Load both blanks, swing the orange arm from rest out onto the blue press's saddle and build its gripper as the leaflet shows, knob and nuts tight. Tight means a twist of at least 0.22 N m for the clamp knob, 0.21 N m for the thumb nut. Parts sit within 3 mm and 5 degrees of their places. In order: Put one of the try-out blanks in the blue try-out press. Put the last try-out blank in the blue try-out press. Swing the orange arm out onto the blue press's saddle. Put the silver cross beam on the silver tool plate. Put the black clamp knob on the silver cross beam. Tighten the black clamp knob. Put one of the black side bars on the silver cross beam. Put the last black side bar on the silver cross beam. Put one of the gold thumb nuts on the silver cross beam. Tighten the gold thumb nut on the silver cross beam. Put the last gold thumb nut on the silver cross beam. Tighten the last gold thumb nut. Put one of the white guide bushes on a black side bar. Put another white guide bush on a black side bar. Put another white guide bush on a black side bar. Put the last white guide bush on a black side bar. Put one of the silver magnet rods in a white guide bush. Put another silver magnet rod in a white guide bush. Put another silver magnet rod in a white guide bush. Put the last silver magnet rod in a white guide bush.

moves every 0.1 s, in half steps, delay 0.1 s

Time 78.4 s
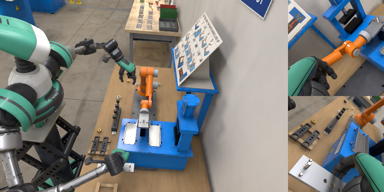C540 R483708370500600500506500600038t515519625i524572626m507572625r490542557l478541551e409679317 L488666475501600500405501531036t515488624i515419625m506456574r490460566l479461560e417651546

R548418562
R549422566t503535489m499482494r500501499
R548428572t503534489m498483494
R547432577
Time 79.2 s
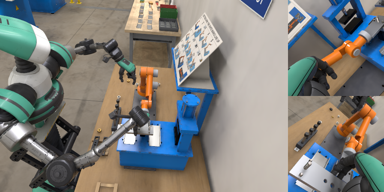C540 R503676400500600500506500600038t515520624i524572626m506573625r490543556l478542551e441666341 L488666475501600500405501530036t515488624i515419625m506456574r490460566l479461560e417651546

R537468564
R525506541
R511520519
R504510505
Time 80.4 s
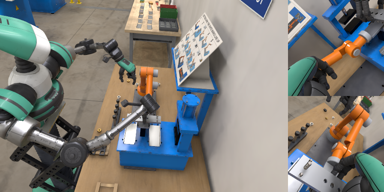C540 R512676414500600502506498600038t515520624i524572626m506573625r490543556l478542551e447661353 L488666475501600500405501531036t515488624i515419625m506456574r490460566l479461560e417651546

R498506501
R499508498
Rt504535489
hold
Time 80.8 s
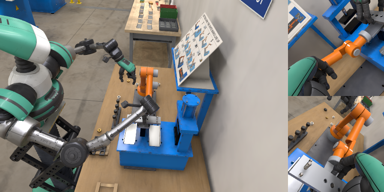C540 R512678415500600501506499600038t515520624i524572626m506573626r490543556l478542551e447662353 L488666475501600500405501531036t515488624i515419625m506456574r490460566l479461560e417651546

hold
R499508498
R499520498
R499524498
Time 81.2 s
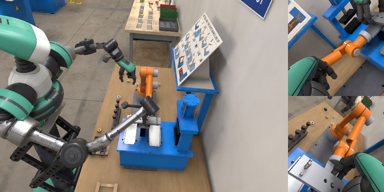C540 R512680415500600501506499600038t515520624i524572626m506573626r490543556l478542551e447663353 L488666475501600500405501531036t515488624i515419625m506456574r490460566l479461560e417651546

R499522498
hold
R498512497
Rt505535488i497480494m500482493
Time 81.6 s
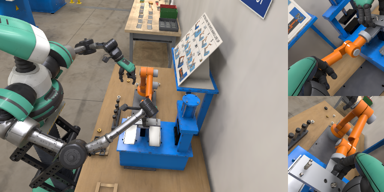C540 R512682415501600502506498600038t514520624i524572626m506573626r490543556l478542551e446664353 L488666475501600500405501531036t515488624i515419625m506456574r490460566l479461560e417651546

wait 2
R500512497 Lt500503501i501496501m500500504
Lt500510501i503488501m499495522
Lt500518500i505482501m499472544
Lt500520498i506484499m500448544
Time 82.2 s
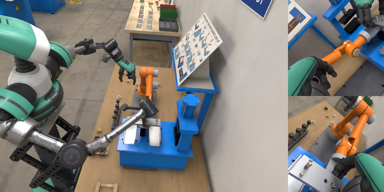C540 R512682415501600502506498600038t514519624i523572626m506572625r490543556l478542551e446664353 L487666475501600500405501531047t515494625i517410626m505455589r490460566l479461560e417651546

Lt500515498i504490498m501448527
Li504494498m501463507
Lm501483500
hold
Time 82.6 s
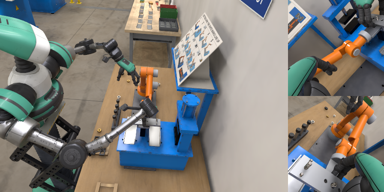C540 R512682415501600502506498600038t514519624i523572626m506572625r490543556l478542551e446664353 L487666475501600500405501531096t515512623i523399626m506398626r490460566l479461560e417651546

hold
R499506498t505535489m500483494 L502512533500488500500t500495501i500499500m500501500
R499502498500500500500t502517497i499491498m500492498 L502524570500474500500t500488501i500506500m500507500
R497500500t500499500i500501500m499500500 L498530596500468500500t500484501i500511500m500512500
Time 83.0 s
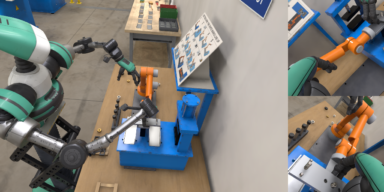C540 R512682415500600501506499600038t515519624i523572626m507572625r490543556l478542551e446664353 L488668480501600500403501524096t515510624i524397625m506395625r490460566l479461560e414649548

Rm499501500 L496532602500464500500t500486501i500511500m500512500
Rt500499500i500502500m500502500 L494532604500462500500t500487500i500511500m500512500
Rt500499500i500502500m500502500 L495534605500462500500t500487500i500512500m500512500e430406492
Rt500497500i500503500m500503500 L495538608500462500500t500488500i500511500m500512500e447440489
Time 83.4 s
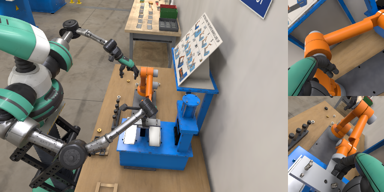C540 R512682415501600502506498600043t514517625i523575626m506575626r490543556l478542551e446664353 L487675502501600500400501498065t515491625i524412626m507411625r490460566l479461560e394625552

Rt500495500i500506500m500507500r500498504l501498503 L492540608500462500500t500496500i500511500m500512500
R500496500t501497500i501507500r500499504l500499503 L488540605502462499500t500498500i500505500m500505500
R500488500i501503500m501503500r500498507l501498506 L486540602503462500500t500502500i500501500
R500462500502502499500t501501500i501499500m500499500l500499504 L486540602501462502500t501492499i500503499m500503499r500500499l500500499
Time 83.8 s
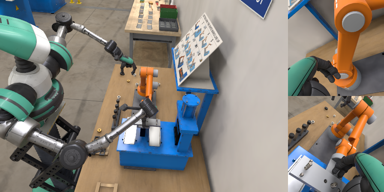C540 R512682415500600501506499600054t515513625i523581626m506582626r490541559l478540554e446664353 L485684525501600500405501470046t515484624i524423626m506422625r490460566l479461560e385614550

R498442497502504499500i500498500r500500504l500500503 L484542603500462500500t500499500i500502500m500503500r500500501l500501500
R489442481500514500500r500500502l500500502 L483544602502462499500t500495500i500503500m500503500r500499500l500500499
R481456464498524501500r500500502 L480544601503462500500t500502500i500500501m500500501r500500501l500500501
R476480453500532500500 L478544598501462502500t500501500i500499500
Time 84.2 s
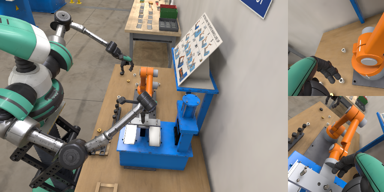C540 R510671412501600502513498599051t515514625i524580626m506580626r490541564l478540558e446661351 L482694548501600500417501444040t515480624i524426625m506425625r490460566l479461559e383612549

R472498449501534502500r500500502l501500501 L478544598500464500500i500499500
R471506447501536502500r500500501 L478544598502464499500
R472506449498536501500 L478546598503462500500l500500499
R473506450498534501500 L479546600501462502500
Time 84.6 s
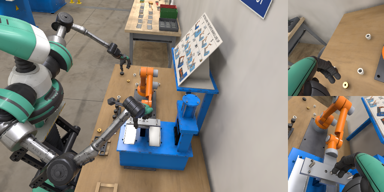C540 R505670401502600502539498592051t515514625i524580626m506580626r490540566l479539559e440666340 L477704569501600500436500423042t515482624i524425626m506424626r490460566l479461560e384614550

R472506451500534503500 L479546600500462500500
R473506450500536503500 L478546598502462499500
R472506449498536501500 L478544598503462500500
R472504449500534500500 L478544598501464502500
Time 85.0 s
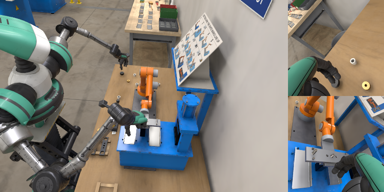C540 R499671390501600501562499578051t515514625i524580626m506580626r490540566l479539559e431670329 L472714591500600500461500408043t515482624i524425626m506424626r490460566l478461559e389621552

R473504450500534500500 L478546598500464500500
R473506450500534503500 L481546599502462499500
R472506451500534503500 L481548593503464500500
R472506449498536501500 L486552565501474502500
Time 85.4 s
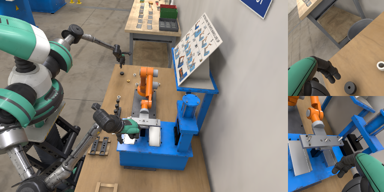C540 R493672379501600501580499560051t515514625i524580626m506580626r490540566l479539559e421672321 L467724613500600499487499401043t515482624i524425626m506424626r490460566l478461559e396633553

R472506449498536501500 L493550535502486499500
R472506449500534500500 L499530513502494499500
R472506449500534500500e454486467 L501510502
R473506450500534503500
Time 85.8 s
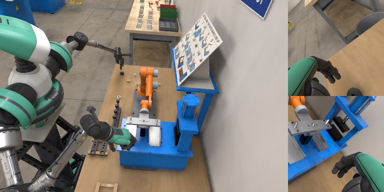C540 R487674368501600500593498536051t515514625i524580626m506580626r490540566l479539559e411672313 L465733620500600499497499400043t515482624i524425626m506424626r490460566l479461559e402644552

R474504452500534503500
R479502461498528501500
R485502473498518501500 L500500500
R492502486498510501500
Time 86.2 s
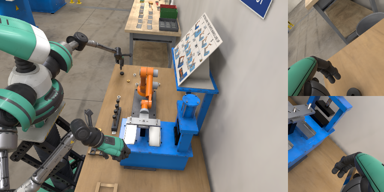C540 R482675358501600500599499514051t515514625i524580626m506580626r490540566l479539559e402669307 L466732620500600500497500400043t515482624i524425626m506424626r490460566l479461559e402645552

hold
R500500500500500500500
hold
L502502499
L504522495
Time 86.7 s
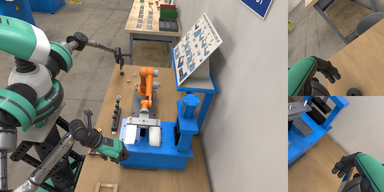C540 R481675357500600500599500511051t515514625i524580626m506580626r490540566l479539559e400668307 L466733620500600500497500400043t515482624i524425626m506424626r490460566l478461559e402645552

L506542491
L506552491
L504550495
L502542496
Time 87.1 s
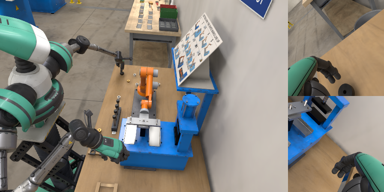C540 R481675357500600500599500511051t515514625i524580626m506580626r490540566l479539559e400668307 L467741619500600499497499400043t515482624i524425626m506424626r490460566l478461559e405650551

L499530498
L500514500502500499500
L500504500
hold
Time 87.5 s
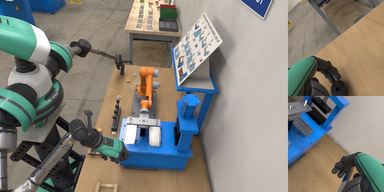C540 R481675357500600500599500511051t515514625i524580626m506580626r490540566l479539559e400668307 L467747618500600500497500400043t515482624i524425626m506424626r490460566l478461559e407655549

hold
L498502501t500497500i500503500m500504500
L497506502t500492500i500509500m500509500
L498504501t500497500i500503500m500503499
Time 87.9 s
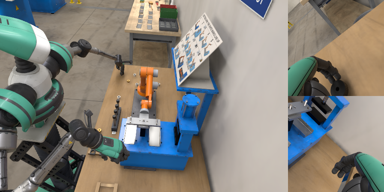C540 R481675357500600500599500511051t515514625i524580626m506580626r490540566l479539559e400668307 L467747619500600500497500400039t515480624i524426626m506426626r490460566l478461559e407655549

Lt500493499i500504499m500504498r500500499
Lt501485496i499507498m500505497r500500497l501500498
Lt502477494i499511497m499510497
L500496500t502479494r500500497l501499497
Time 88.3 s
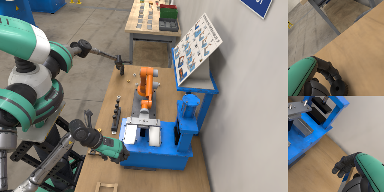C540 R481675357500600500599500511051t515514625i524580626m506580626r490540566l479539559e400668307 L467748619500600500497500400031t515476624i524429625m507431624r490460565l479461558e407656549

L502486499t502479494i498512497m499510497r500500497
L502458493t502486497i499509498m500506498r500500497l500500498
L510430483500504500500r500500497l500500498
L524424458500510500500t502485496m500507498r500500497l500500498
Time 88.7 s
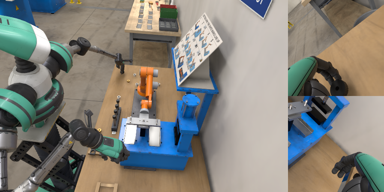C540 R481675357500600500599500511051t515514625i524580626m506580626r490540566l479539559e400668307 L467742618500600500497500400030t515476624i524430625m506431624r491460561l479460555e406652550

L539432432498514501500t502482495i498510498m500508498l500499498
L547438418498516501500t502479494i498511497m500509497r500499497l500499498
L550442416498518501500i498512497l500499498
L550444416498520501500t502479494l500499498
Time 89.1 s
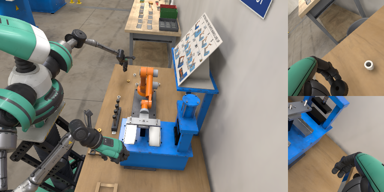C540 R481675357500600500599500511051t515514625i524580626m506580626r490540566l479539559e400668307 L476727603500600501486501401030t515475624i523430625m506431625r491460558l479459553e400640552

L550444416498520501500r499499499
L547444416500518500500
L549442414499518498500
L550442416498518501500r500498499
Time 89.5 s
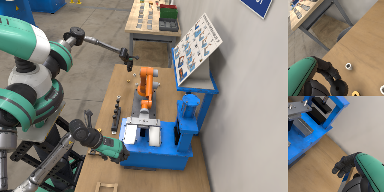C540 R481675357500600500599500511051t515514625i524580626m506580626r490540566l479539559e400668307 L486715585500600501472501404030t515475624i523430625m506432625r490459557l478459551e399636553

L549444414498518501500
L544442415498518501500
L540440416498520501500
L534436415499520498500
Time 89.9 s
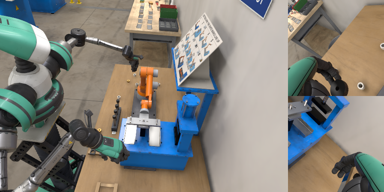C540 R481675357500600500599500511051t515514625i524580626m506580626r490540566l479539559e400668307 L496702567500600501459500409030t515475624i523430625m506432625r490457556l478458551e401638552

L529434414499518498500
L523432416498518501500
L516428417498520501500
L510426418498520501500
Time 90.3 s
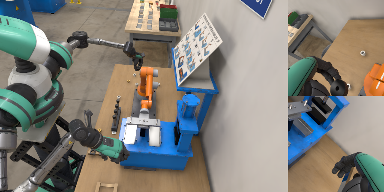C540 R481675357500600500599500511051t515514625i524580626m506580626r490540566l479539559e400668307 L502687548500600500447500415030t515475624i523430625m506432625r490457556l478459551e405641551

L502424419500520500500e528504491
L496422421500518500500
L492420422498518501500
L488422422498520501500
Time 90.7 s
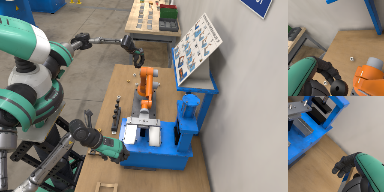C540 R481675357500600500599500511051t515514625i524580626m506580626r490540566l479539559e400668307 L502670531500600501435501424030t515475624i523430625m506432625r490457556l478459551e410643550

L483424423498520501500
L482426419498518501500
L485432412498520501500e559504472
L492442404500522500500e559490469
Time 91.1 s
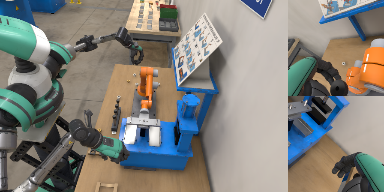C540 R481675357500600500599500511051t515514625i524580626m506580626r490540566l479539559e400668307 L499654513500600500425500434030t515475624i523430625m506432625r490457556l478459551e419645546

L495454399500520500500e553470471
L499464394498520501500e552456467
L502476392498522501500e552458462
L508490390498522501500e551464458
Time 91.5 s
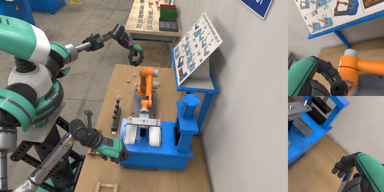C540 R481675357500600500599500511051t515514625i524580626m506580626r490540566l479539559e400668307 L498644491500600501415500447030t515475624i523430625m506432625r490457556l478459551e432639539

L513502389498520501500e547460456
L517512391499520498500e541458455
L518520393499520498500e538460454
Re499496498 L519524394497518500500e537468448
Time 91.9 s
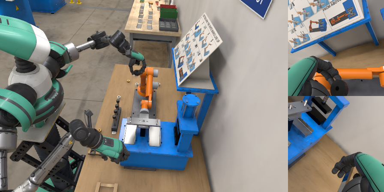C540 R481675357500600500599500511051t515514625i524580626m506580626r490540566l479539559e400668307 L501646467500600501408501461030t515475624i523430625m506432625r490457556l478459551e442630530

L520526396497518500500e542486439
L522530395497518500500e545502432
L523530393499518498500e541504430
L521530393499518498500e535504430
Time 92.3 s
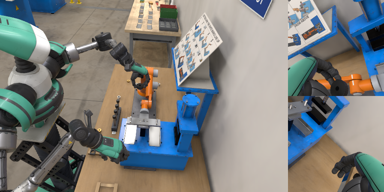C540 R481675357500600500599500511051t515514625i524580626m506580626r490540566l479539559e400668306 L504651447500600501404500472030t515475624i523430625m506432625r490457556l478459551e451626517

L521530393497518500500
L520530396497518500500
L519536404499518498500
L513544433499512498500
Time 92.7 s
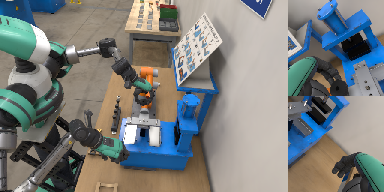C540 R481675357500600500599500511051t515514625i524580626m506580626r490540566l479539559e400668306 L510658421500600501401500487030t515475624i523430625m506432625r490457556l478459551e459627500

L507548465
L503534488497502500500
Lt500486496i499508498m500506498
hold
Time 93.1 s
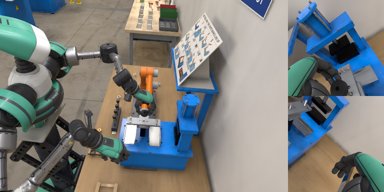C540 R481675357500600500599500511051t515514625i524580626m506580626r490540566l479539559e400668306 L511666414500600500400500491030t515475624i523430625m506432625r490457556l478459551e461631493

Lt500486497
L500502500t501485497
L497522500497500500500e499504508
L496538501496500501500
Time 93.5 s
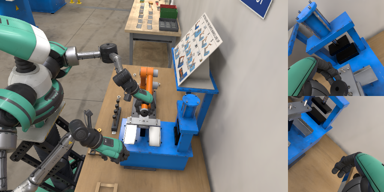C540 R481675357500600500599500511051t515514625i524580626m506580626r490540566l479539559e400668306 L511667414500600500400500491031t514476624i523430625m506432625r490457556l478459551e461632493

L498532504
L501518504
L502508503
L502508503
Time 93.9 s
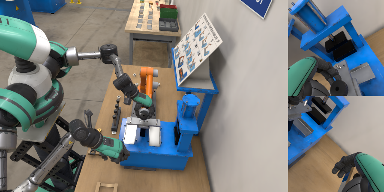C540 R481675357500600500599500511051t515514625i524580626m506580626r490540566l479539559e400668306 L511673414500600498400499491031t514476624i523430625m506432625r490457556l478458551e460634495

L500508500
L499506498
L497504500
hold
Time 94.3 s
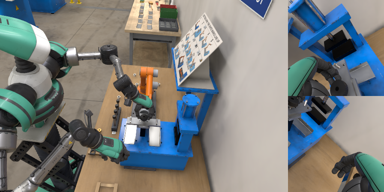C540 R481675357500600500599500511051t515514625i524580626m506580626r490540566l479539559e400668306 L511674414500600498400499491031t514476624i523430625m506431625r490457556l478458551e460635495

hold
hold
L499504498502538499500
L497508500503578498500t503485497m500507498
L498504504502592499500t503484496i499509498e482512563
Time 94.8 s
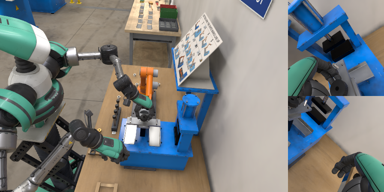C540 R481675357500600500599500511051t515514625i524580626m506580626r490540566l479539559e400668306 L511675414500600499400500502031t514475624i523429625m506431625r490457556l478459551e460636497

L498502504500594500500t503482495i499511498m500509497
L498502501498594501500t501481494i499513497m500510496
L498500501497588500500t501480494m500511496
L498500501497556500500
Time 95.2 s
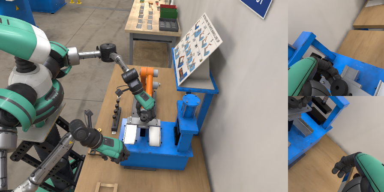C540 R481675357500600500599500511051t515514625i524580626m506580626r490540566l479539559e400668306 L511675414500600501424500565030t516474624i524428625m506431625r490457556l478459551e457639507

hold
hold
hold
L499498498t501490498i499507499m500506499
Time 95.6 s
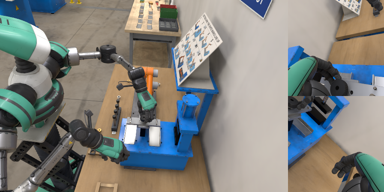C540 R481675357500600500599500511051t515514625i524580626m506580626r490540566l479539559e400668306 L511675414500600500442501582030t515474624i524429625m506431625r490457556l478458551e456641508

L500498497t500501500i500501500m500501500
L500496497500502500500i500499500m500499500
L502498503t500501500i500498500m500498500
L511498525t500501500i500497500m500497500
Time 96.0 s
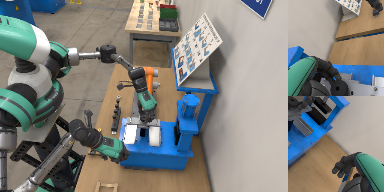C540 R481675357500600500599500511051t515514625i524580626m506580626r490540566l479539559e400668306 L512675414500600500443500582034t515477624i524428625m506430625r490457556l478459551e457641507

L515498544t500502500i500497500m500497500
L496500532t500505500i500497500m500496500r500501504l500500502e489496525
L476502508i499501499m500496500l500501503
L463502490r500502507l501502506
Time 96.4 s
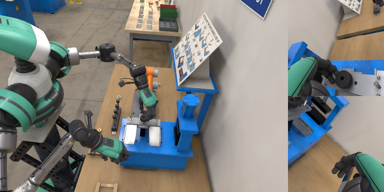C540 R481675357500600500599500511051t515514625i524580626m506580626r490540566l479539559e400668306 L513675420501600499443501582044t515480624i524416626m506426625r490458558l478459552e455641511

L457500479t500502500i500508499
L453500470i500512500r500499503l500500503
L455500466i499513500m501507499r500500502l500500502
L490500463i500506500m501511499r500500502l500500502
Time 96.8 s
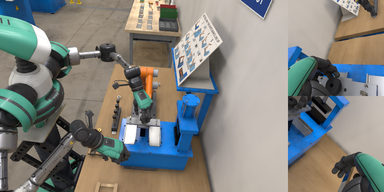C540 R482675357500600500599500511051t515514625i524580626m506580626r490540566l479539559e400668306 L506675414501600499442501582049t515483624i524422625m506416626r490459563l479460557e455641511

L530500460i500501500m500510499r500501502
L548502474i500499500m500502500
L545502494i500498500m500499500
L537500510t499499500m500497500
